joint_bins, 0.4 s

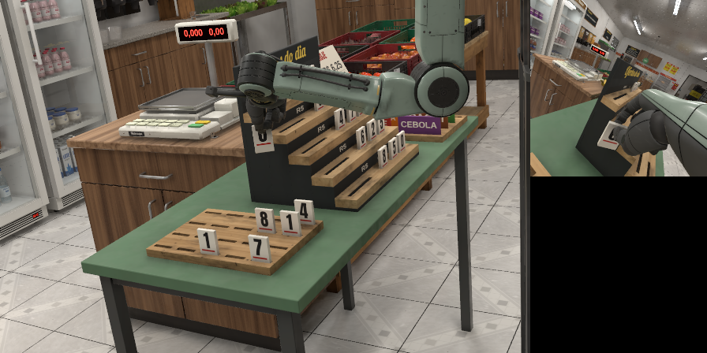R joints -14 -4 111 -60 -101 90, 482 -105 991, 21 -33 -92, 1 -94 34, 0, tips 24 67 141, 28 88 151, 7 42 110, -13 46 71. Torso joints 787. Base. Camera 19 1319 1391, 30 -90 -32, -95 -27 -13

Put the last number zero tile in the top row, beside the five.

161 112 173 142 155 75 0 128 128 128 128 128 128 128 128 128 128 128 128 128 128 128 128
